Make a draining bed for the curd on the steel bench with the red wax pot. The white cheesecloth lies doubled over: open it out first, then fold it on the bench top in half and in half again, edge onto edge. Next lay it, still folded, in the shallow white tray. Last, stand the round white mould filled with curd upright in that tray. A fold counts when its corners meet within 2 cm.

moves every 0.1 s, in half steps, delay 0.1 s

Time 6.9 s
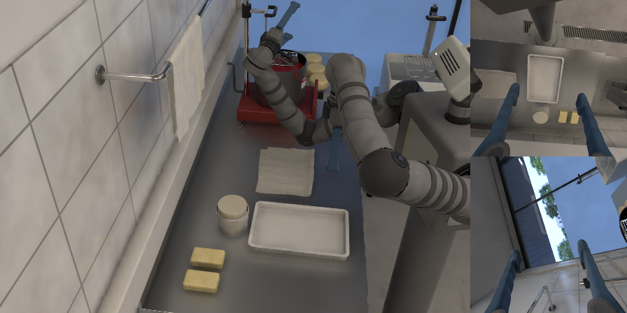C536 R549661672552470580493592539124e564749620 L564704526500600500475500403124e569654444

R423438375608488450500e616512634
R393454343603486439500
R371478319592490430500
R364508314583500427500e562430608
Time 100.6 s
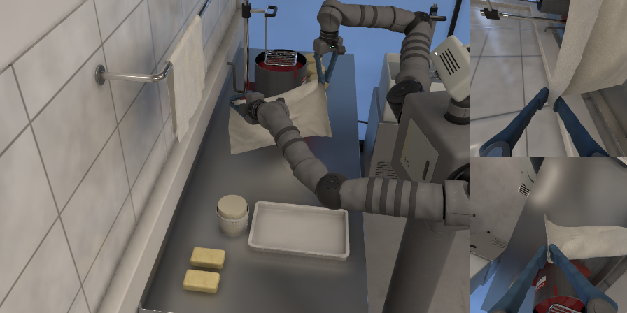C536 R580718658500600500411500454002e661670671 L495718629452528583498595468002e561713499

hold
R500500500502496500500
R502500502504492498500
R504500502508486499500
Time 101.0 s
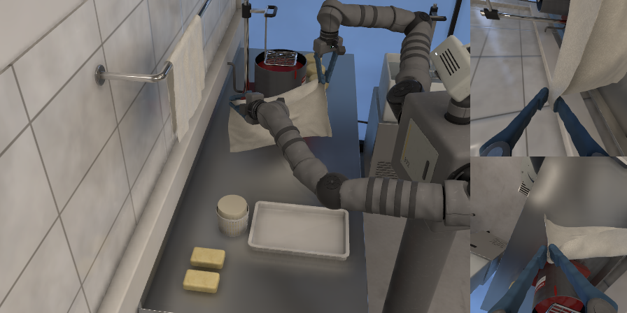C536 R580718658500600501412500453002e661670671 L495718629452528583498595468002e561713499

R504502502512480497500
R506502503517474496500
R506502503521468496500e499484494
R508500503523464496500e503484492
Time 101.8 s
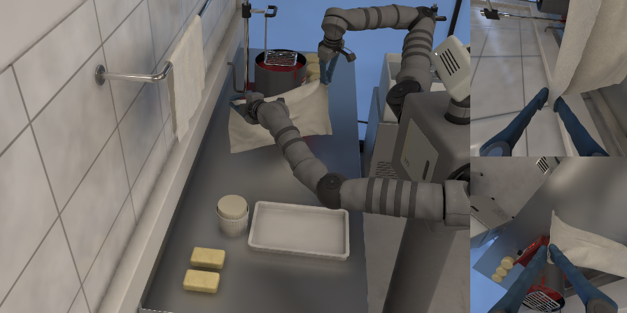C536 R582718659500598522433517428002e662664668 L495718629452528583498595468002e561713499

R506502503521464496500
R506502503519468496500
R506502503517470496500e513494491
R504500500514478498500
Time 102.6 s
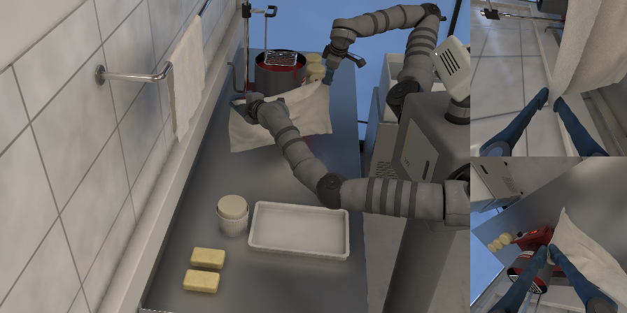C536 R583719660494592539457533416002e665660665 L495718628452528583498595468002e560713499

hold
hold
hold
hold
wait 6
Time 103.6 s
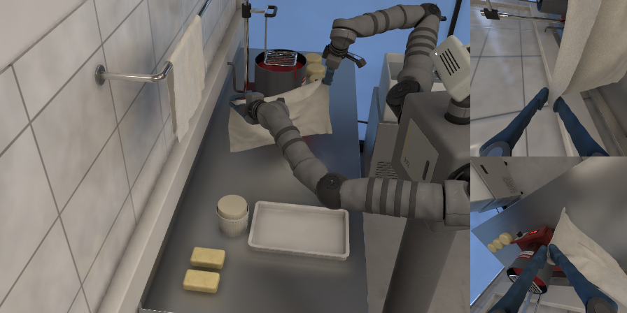C536 R584719660494592539457533416002e665660665 L495718629452528583498595468002e561713499

hold
hold
hold
hold
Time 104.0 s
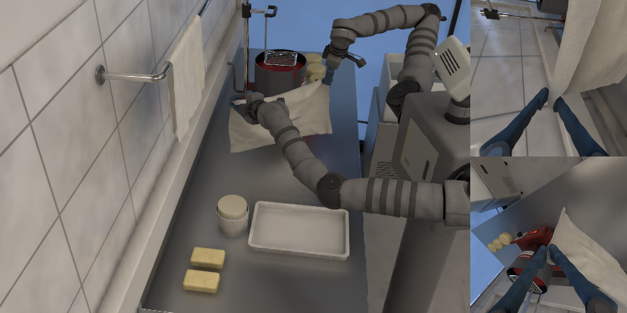C536 R584719660494592539457533416002e665660665 L495718629452528583498595468002e561713499

hold
hold
hold
hold
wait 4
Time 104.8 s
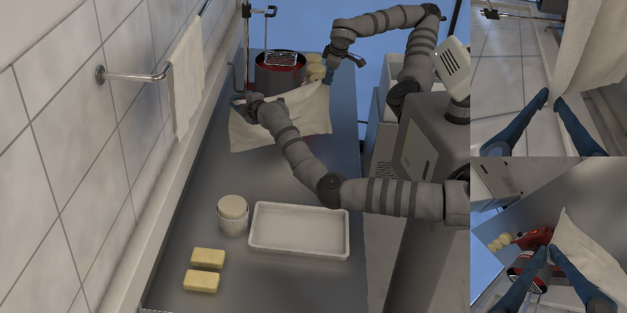C536 R583719660494592539457533416002e665660665 L495718629452528583498595468002e561713499

hold
hold
hold
hold
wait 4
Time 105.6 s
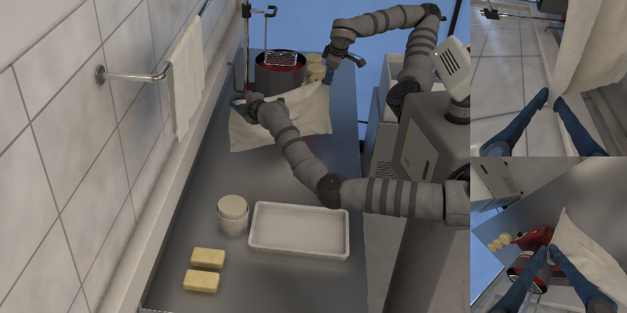C536 R583719660494592539457533416002e665660665 L495718629452528583498595468002e561713499

hold
hold
hold
hold
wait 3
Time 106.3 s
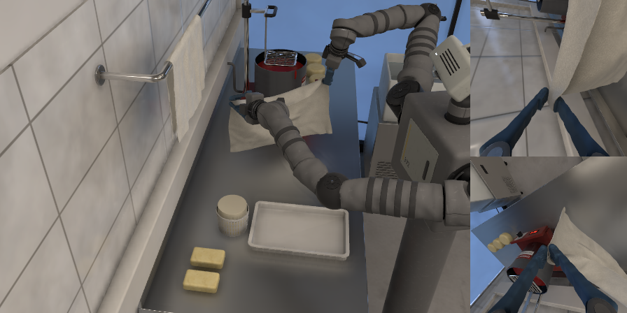C536 R584719660494592539457533416002e665660665 L495718629452528583498595468002e561713499

hold
hold
hold
hold
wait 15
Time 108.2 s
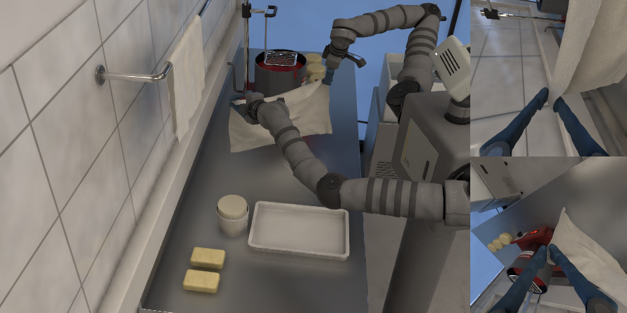C536 R583719660494592539457533416002e665660665 L495718628452528583498595468002e561713499

hold
hold
hold
hold
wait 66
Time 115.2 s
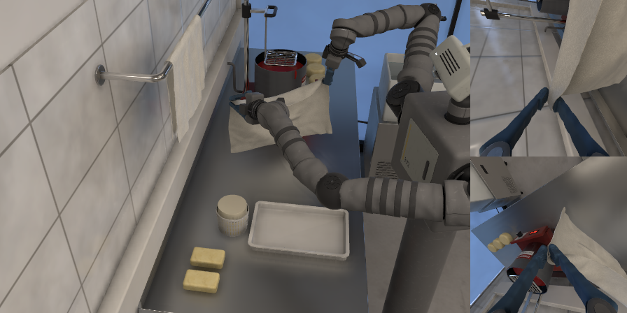C536 R583719660494592539457533416002e665660665 L495718629452528583498595468002e561713499

hold
hold
hold
hold
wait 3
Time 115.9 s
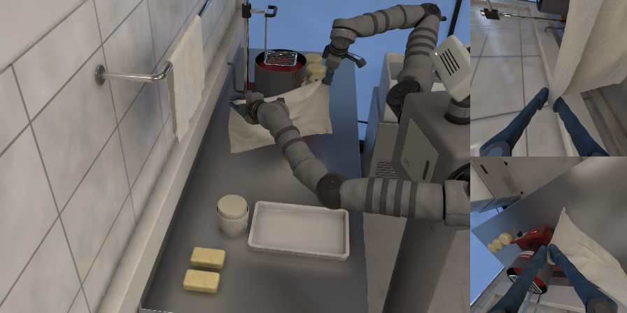C536 R584719660494592539457533416002e665660665 L495718629452528583498595468002e561713499

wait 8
R502510498498500498500 L500510498
R505522492494500495500 L501524494498500498500
R508542483487500492500 L503544488496500498500
R511558473479500490500 L504560480492500495500
R517570460472502485500e483536522 L507570471489502493500
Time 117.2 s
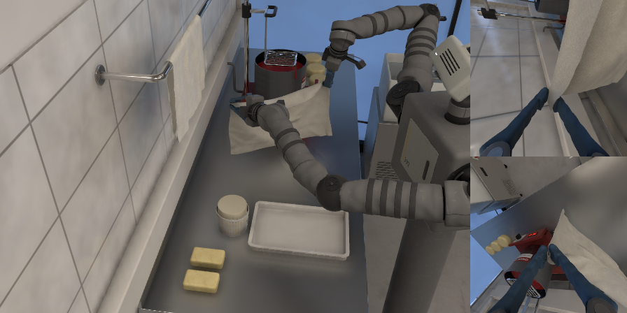C536 R584722659496593536458531415002e664661666 L495721628452529583499594467002e560715498

R520572446464502482500e477542526 L510574463485502490500
R521574440462502480500 L511576457481502488500
R519574440460502479500 L511576455479502486500
R516578445460502479500 L511578457477502485500
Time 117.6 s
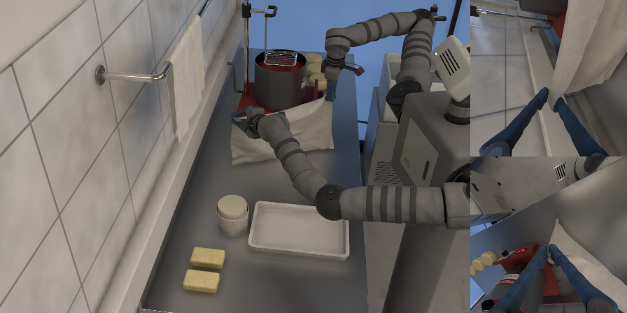C536 R587732652504598520459520411002e661668670 L496732623454535581502592461002e559718493

R513580451462502482500 L509580459478502483500
R513580451464502482500 L509582459478502483500
R514578449466502484500e474540517 L509580455476502483500e498502486
R517574441468502484500 L514576447474502483500
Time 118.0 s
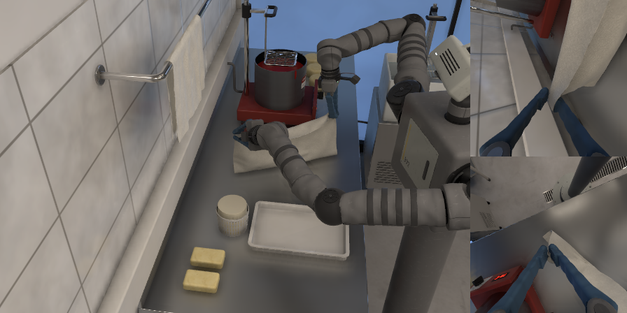C536 R590748642518598495460502408002e656673673 L498747615459551576510585449002e558718489

R517570436468502484500 L517572439472502483500
R518566430468502484500 L517568434472502483500
R518564428468502484500 L518566432472502481500
R520562428470502485500 L518564430472502481500
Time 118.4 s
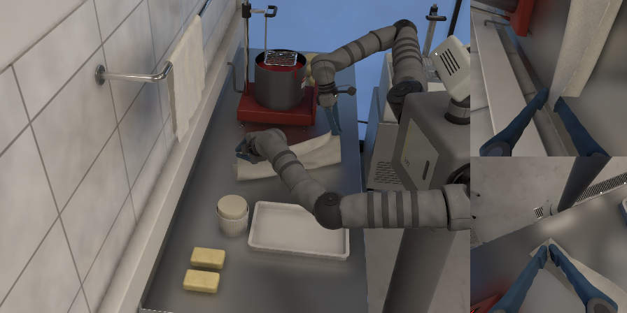C536 R592759632526594478459490409002e651680676 L500758606464563569517577438002e557717485

R520558428471502487500 L518558430472502481500
R520552428475502487500 L520552428472502481500
R520546426477502489500 L520544426474502481500
R520542426479502490500 L522540426474502483500
